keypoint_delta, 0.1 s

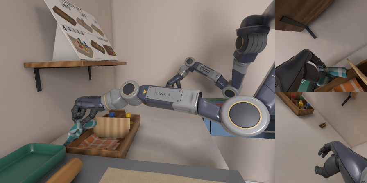R 233 211 1048, 0 100 0, -100 0 -5, 35, tips 15 21 125, 24 72 125, 6 72 125, -10 40 66, -21 39 59. L -223 201 561, -56 82 10, 81 57 -15, 0, tips 14 -34 125, 24 -47 125, 7 -49 126, -11 -43 56, -22 -42 51. Base. Camera 1114, -1 17 99, 100 3 0

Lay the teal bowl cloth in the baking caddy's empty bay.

R500500500504500500495500500t500500500i500500500m500500500r500500500l500500500 L517510497511506499510507499t503481494i497508496m498509495r500500500l501501501 B500500500
